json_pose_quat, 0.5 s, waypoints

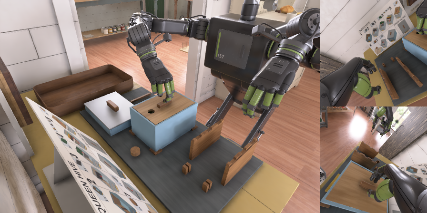R 499 -1 171, -4 3 -100, 12 99 2, 25, tips 15 27 125, 24 66 126, 6 67 125, -10 40 66, -21 39 59. L 427 284 239, 0 0 -100, -100 0 0, 44, tips 15 -17 124, 24 -77 125, 6 -77 125, -10 -40 66, -21 -39 60. Base. Camera 909 446 549, -54 -62 -57, -75 66 0
{"right": {"position": [0.499, -0.001, 0.171], "rotation": [0.022, -0.060, -0.998, -0.014], "gripper": 0.025, "thumb": [0.015, 0.027, 0.125], "index": [0.024, 0.066, 0.126], "middle": [0.006, 0.067, 0.125], "ring": [-0.010, 0.040, 0.066], "little": [-0.021, 0.039, 0.059]}, "left": {"position": [0.427, 0.284, 0.239], "rotation": [0.002, -0.707, 0.707, -0.001], "gripper": 0.044, "thumb": [0.015, -0.017, 0.124], "index": [0.024, -0.077, 0.125], "middle": [0.006, -0.077, 0.125], "ring": [-0.010, -0.040, 0.066], "little": [-0.021, -0.039, 0.060]}, "base": [0.000, 0.000, 0.000]}

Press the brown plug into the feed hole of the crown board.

{"right": {"position": [0.499, -0.050, 0.213], "rotation": [0.016, -0.244, -0.969, -0.013], "thumb": [0.015, 0.026, 0.125], "middle": [0.006, 0.067, 0.126]}, "left": {"position": [0.473, 0.234, 0.226], "rotation": [0.000, -0.632, 0.775, -0.005], "gripper": 0.045, "ring": [-0.010, -0.040, 0.065], "little": [-0.022, -0.039, 0.059]}}
